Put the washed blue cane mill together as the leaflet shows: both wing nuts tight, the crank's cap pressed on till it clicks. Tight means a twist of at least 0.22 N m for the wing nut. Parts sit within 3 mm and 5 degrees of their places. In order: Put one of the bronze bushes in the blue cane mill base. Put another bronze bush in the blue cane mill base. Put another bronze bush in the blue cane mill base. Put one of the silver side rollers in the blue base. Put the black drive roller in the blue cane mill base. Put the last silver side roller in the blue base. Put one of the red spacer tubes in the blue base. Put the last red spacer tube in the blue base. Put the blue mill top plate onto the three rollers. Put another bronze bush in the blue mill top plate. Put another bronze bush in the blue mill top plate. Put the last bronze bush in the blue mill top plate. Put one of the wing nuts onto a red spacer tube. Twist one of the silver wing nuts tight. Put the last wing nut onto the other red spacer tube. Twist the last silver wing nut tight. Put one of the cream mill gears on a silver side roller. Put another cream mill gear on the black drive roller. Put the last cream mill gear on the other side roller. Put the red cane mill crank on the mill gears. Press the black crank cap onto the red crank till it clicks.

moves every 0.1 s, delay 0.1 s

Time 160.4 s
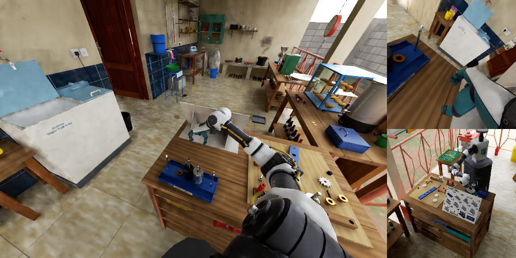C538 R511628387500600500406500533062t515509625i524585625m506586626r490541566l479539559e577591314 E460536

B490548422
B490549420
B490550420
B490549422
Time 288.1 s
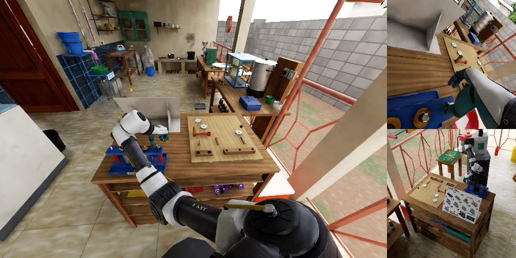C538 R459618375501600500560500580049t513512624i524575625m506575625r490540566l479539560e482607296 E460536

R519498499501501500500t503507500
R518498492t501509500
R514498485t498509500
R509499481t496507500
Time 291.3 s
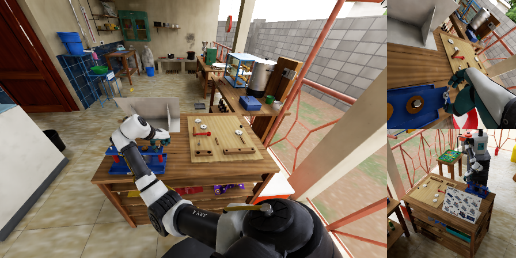C538 R462618367500600500561500579045t512515625i524575625m506575625r490540566l479539560e482611289 E460536

R488498511
R491498516t504501500
R498498517t504502500
R506498517t504503500
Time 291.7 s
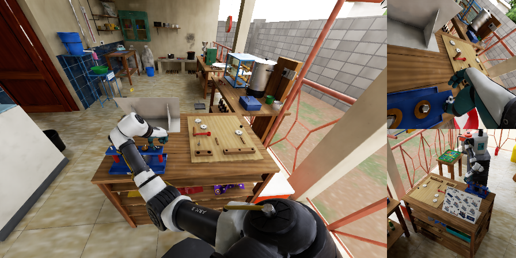C538 R458618371500600500561500579046t514515624i524575625m506575625r490540566l479539560e481608293 E460536

R513498513t503505500
R518498507
R516498502t500506500
Rt499506500
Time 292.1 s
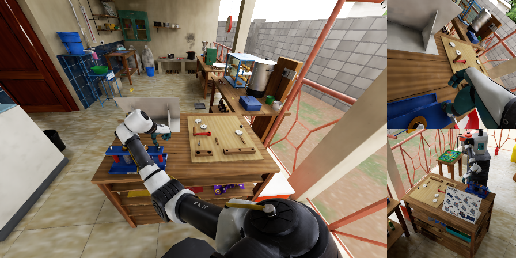C538 R462618377500600500561500579046t518515625i524575625m506575625r490540566l479539560e484607297 E460536

Rt498506500
Rt497505499
Rt496504499
hold
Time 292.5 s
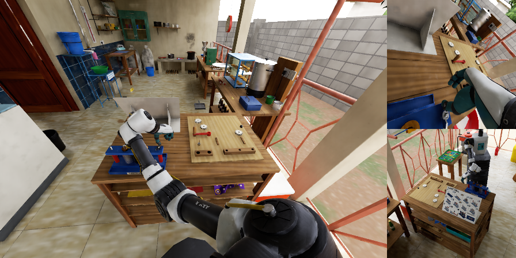C538 R464618377500600500562500579042t518519625i524575625m506575625r490540566l479539560e486608297 E460536

R502499498t496501500
R507499494t496500500
R511499489t496499500
R510498484
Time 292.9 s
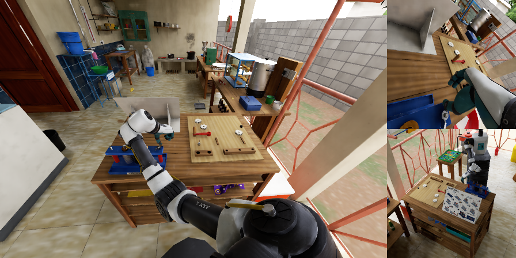C538 R465618377500600500562500579039t516522624i524575625m506575625r490540566l479539560e486609297 E460536

R505498481t496498500
R498499480t496497500
R492499481
R486499486t498495500
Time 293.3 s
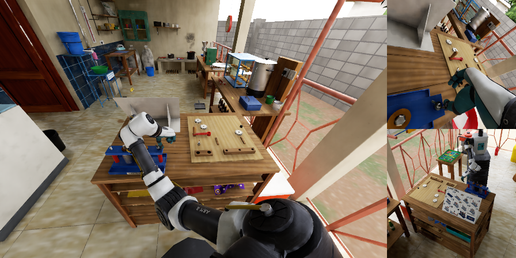C538 R467618370500600500562500579038t514523624i524575625m506575625r490540566l479539560e486612292 E460536

R482499492t499494500
R481499500t501494500
R483498507t502494501
R487498512t503496501
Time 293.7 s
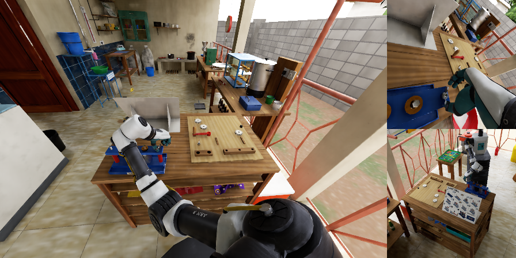C538 R461618368500600500561500579041t511519624i524575625m506575625r490540566l479539560e482611290 E460536

R492498515t504497501
R498498516t506500500
R503498515t507502500
R506498512t509506500
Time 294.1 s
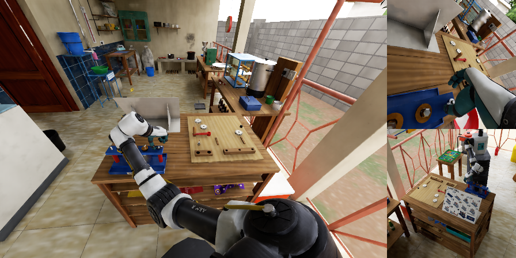C538 R458618373500600500561500579049t509512624i524575625m506575625r490540566l479539560e481607294 E460536

R508498510t510510500
R510497508t511514500
R512497506t511519500
R513498504t510524500
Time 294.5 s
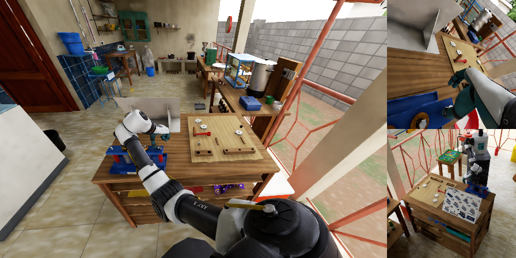C538 R460618377500600499561500579058t512503624i524575625m506575625r490540566l479539560e484607298 E460536

R513498504t508528499
Rt505532498
Rt503536497
R507498504t501539496
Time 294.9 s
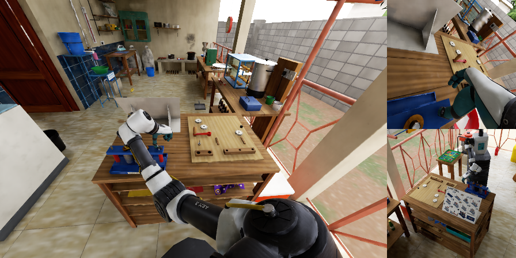C538 R463618377500600499561501579060t519500624i524575625m506575625r490540566l479539560e486608298 E460536

Rt501542495
R508498505t500543493
Rt499543492
Rt499543491
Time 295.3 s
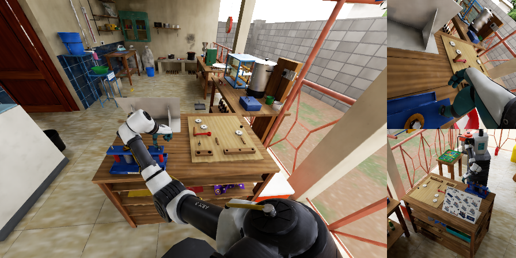C538 R463618377499600499561501579056t519504625i524575625m506575625r490540566l479539560e486608298 E460536

Rt498543491
Rt498543490
Rt497543490
hold
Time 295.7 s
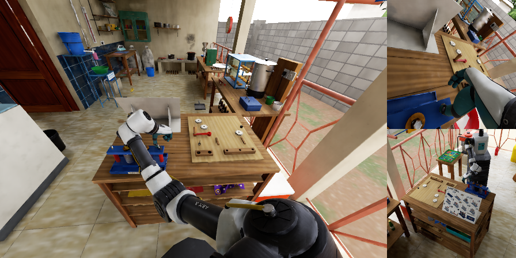C538 R463618377499600499561501579053t519507625i524575625m506575625r490540566l479539560e486608298 E460536

Rt496543489
Rt495538491i500505500m500505500
R508498506t495535492i500508500m500508500
R504497506t494535492
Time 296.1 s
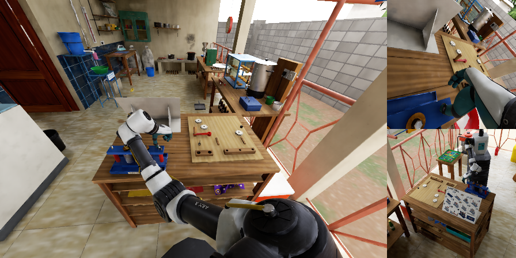C538 R463619377499600499561501579054t518508625i524576625m506576625r490540566l479539560e486608298 E460536

R500497505t494535493
R498497503t496534493
R499493503t498532494
R502486503t500529494
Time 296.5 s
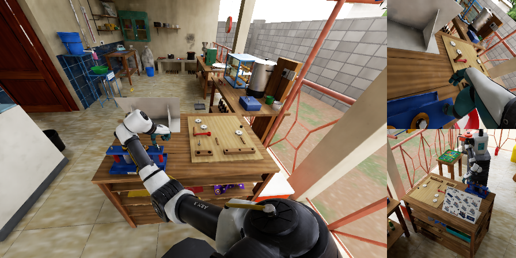C538 R460619376500600499561501579057t511511624i524583625m506583625r490540566l479539560e484607297 E460536

R505479504t502526495
R506475504t503524496
R508477505501498500500t503523496
R509488503500493500500t503496501
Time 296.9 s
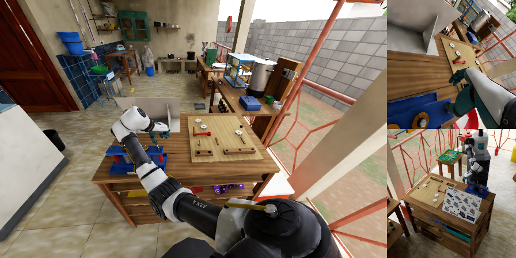C538 R460613377500600501562499579039t511529622i524583625m506583625r490540566l479539560e482604298 E460536

R512494504500488500500t503479504
R515498505500485500500t502485504i500497500m500498500
R518501507500482500500t501498502i500488500m500488500
R520503508500480500500t500504500i500488500
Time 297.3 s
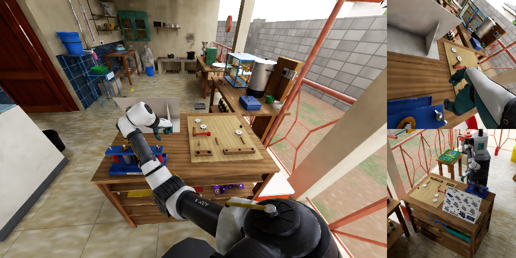C538 R464611379500600500550500587048t515520624i524582625m506583625r490540566l479539560e485606300 E460536

R521504509500480500500t500504500i500490500m500490500
R521504509500480500500t501507499i500499500m500499500
R521505509500480500500t500499500i500501500
R521505508500480500500t500504499i500497499m500497499
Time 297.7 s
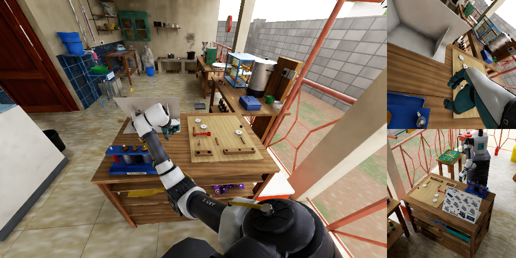C538 R472613383500600500525500597031t515525624i524570625m506571625r490540566l479539560e496612302 E460536

R521505508501480500500t500498500i500499500m500499500
R520505508501480500500t500503500i500499500m500498500
R520506508500480500500t501510498i499496500m500496499r500500497l500501498
R520506509500480500500t500499500i500501500m500500501r500500501l500501500
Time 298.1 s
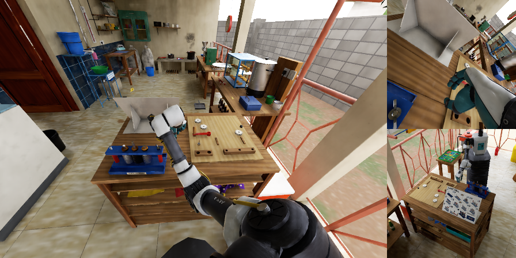C538 R480616386500600500497500600029t515526624i524570625m506570625r490540566l479539560e511616306 E460536

R521506509500480500500t500496501i500500501m500500501r500500501
R520506509500480501500l500500501
R520507509500480501500
R520508509500480501500
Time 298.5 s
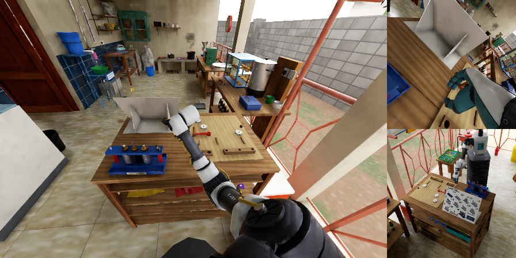C538 R488619390501600500469500595029t515526624i523570626m507569626r490540566l479540559e529616311 E460536

R519510509500480500500t500499500
R518511509500480500500
R517511509500480501500
R517511509500480501500
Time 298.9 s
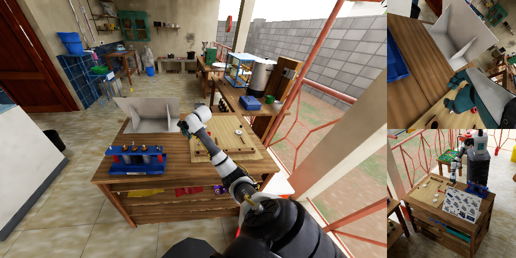C538 R496623394501600500444501583030t515525624i523569626m506569626r490540566l479540559e547611314 E460536

R516511508501480501500
R515511508501480500500
R515511508500480500500
R514510508500480500500
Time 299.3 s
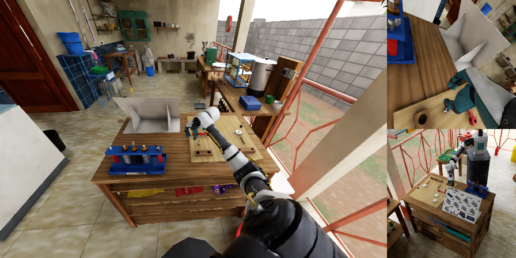C538 R502629398500600500423500564030t515524624i523569626m507569626r490540566l479540559e556605316 E460536

R515510508500480501500
R514510507500480501500
R515510507500480500500
R514510507501481499500
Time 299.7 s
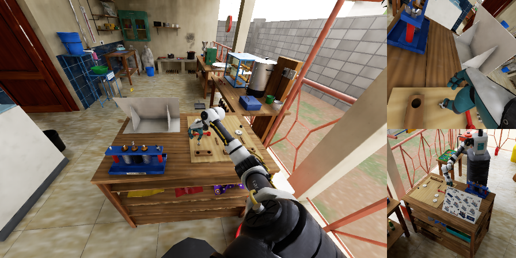C538 R508634402500600500409500541030t515524624i523569626m507569626r490540566l479539559e556600320 E460536

R511508506501483500500
R509506504500487500500
R505503501500492500500
hold
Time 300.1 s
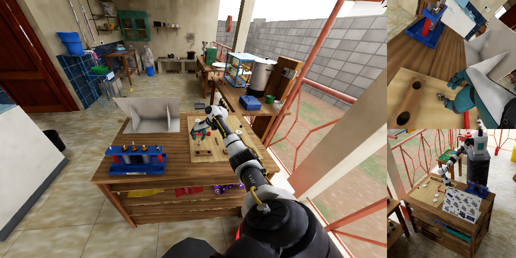C538 R513638405500600500402500519030t515524624i523569626m506569626r490540566l479540559e551596325 E460536

hold
hold
hold
R501503498
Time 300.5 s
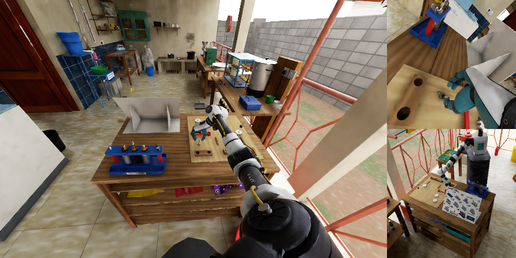C538 R513638405500600500401500516030t515524624i523569626m506569626r490540566l479540559e550596325 E460536

R501509497
R501514496
R500515497
R500514498
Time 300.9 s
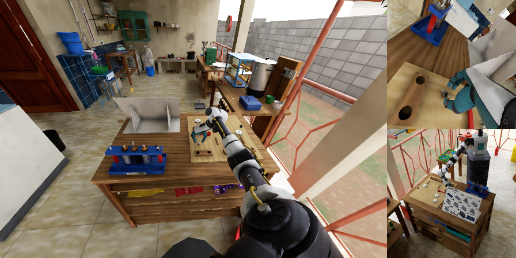C538 R514643404500600500401500516030t515524624i523569626m506569626r490540566l479540559e550597325 E460536

R500513498
R499507498
R499502498
hold
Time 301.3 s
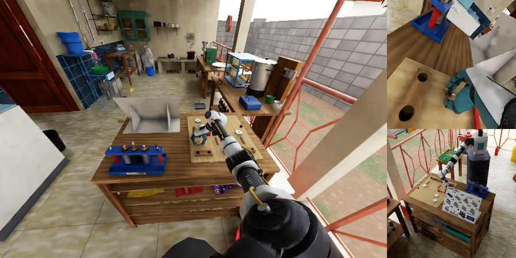C538 R514648404500600500401500516030t515524624i523569626m506569626r490540566l479540559e548598324 E460536

Rt500505500i500493500m500494500
hold
Rt500505500i500493499m500494499
Rt500504500i500493499m500494499
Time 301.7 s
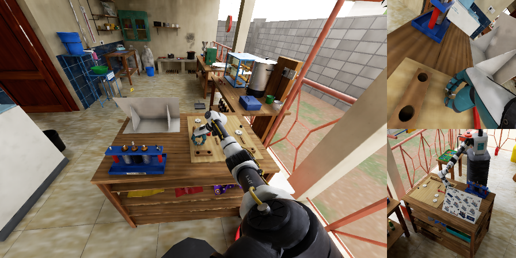C538 R514648404500600500401500516021t515528624i524563626m506564626r490540566l479540559e548598324 E460536

Rt500504500i500494500m500495500
Rt500504500m500496500
Rt500504500i500495500m500495500
Rt500502499i500498499m500499499
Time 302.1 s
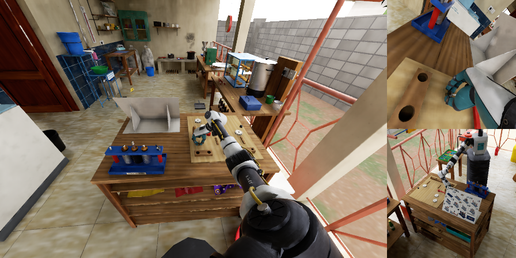C538 R514648404500600500401500516012t515532625i524558626m507559625r490540566l479540559e548598324 E460536

Rt500508497i499496498m500497498r500500498l500500499
Rt501513495i499494497m499495497r500500497l500500497
Rt501515495m499494497l501500497
Rt501513496i499494498r500500497
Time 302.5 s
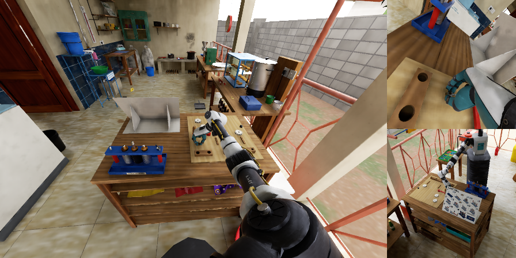C538 R514648404500600500401500516009t515534624i524556625m506559625r490540564l478540558e548598324 E460536

Ri498494498m500493497r500500497l501501498
Rl500500498
Rr500500497l500500498
Rl500500498
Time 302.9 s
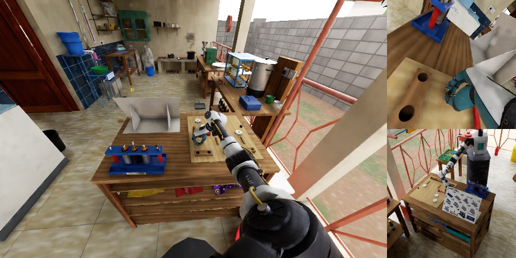C538 R514648404500600500401500516009t515534624i524556625m506559625r490540561l479540555e548598324 E460536

R500496499r500501497l500501498
R500493499
R496487497500499500500r500501498l500501498
R488479494500497500500
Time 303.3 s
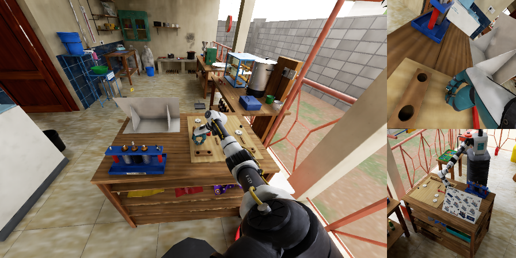C538 R514647404500600500401500516009t515534624i524556625m506559625r490541558l479541553e548598324 E460536

R476471490500495500500r499501498
R464466486500494500500
R457464484500493500500
R453464483500492501500
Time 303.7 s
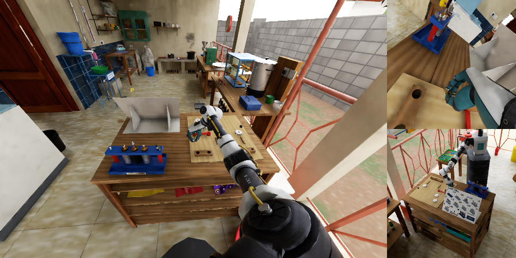C538 R503636401500600500400500509009t515534624i524556625m506559625r490542556l478541551e546598325 E460536

R452464482500492501500
R453465482500493500500
R459468484500495500500
R467474488
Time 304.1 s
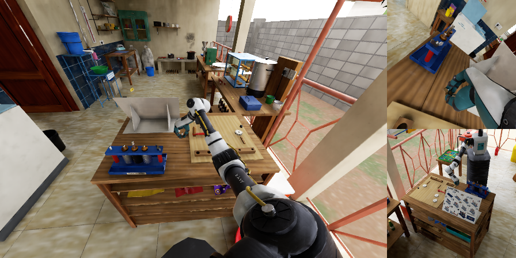C538 R485623395500600500400500499009t515534624i524556625m506559625r490542556l478541551e535599326 E460536

R479483492500499501500
R490491495
hold
hold
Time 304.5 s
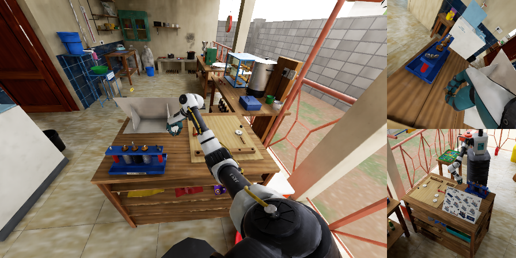C538 R477617392499600500400499497009t516534624i523555625m506559625r490542556l478541551e528598326 E460536

hold
hold
B500499501
B501496510
B504489527
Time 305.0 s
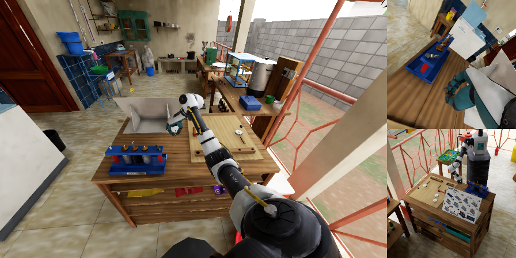C538 R477617392499600500400499497009t516534624i523555625m506559625r490542556l478541551e528598326 E460536

Rt500512497r500502500l500501499 B507482544
B508478555
B509476560
B509477557
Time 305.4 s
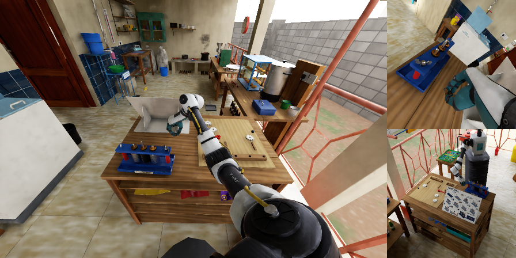C538 R478618393499600500400499497009t515534624i523555625m506559625r490543556l478542551e528598327 E460536

B507482547
B504489530
hold
hold
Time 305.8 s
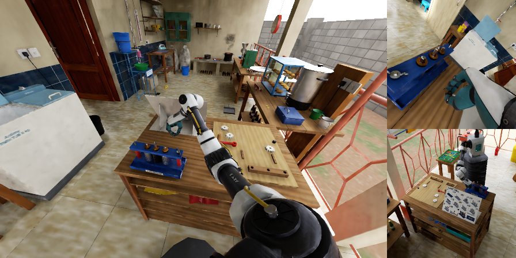C539 R477618391499600500400499497009t515534624i523555625m506559625r490544556l478542550e527598325 E460536

hold
hold
hold
hold
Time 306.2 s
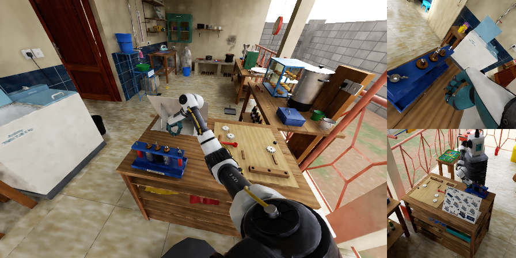C538 R477617392499600500400499497009t515534624i523555625m506559625r490544556l478542550e528598327 E460536

hold
hold
hold
hold
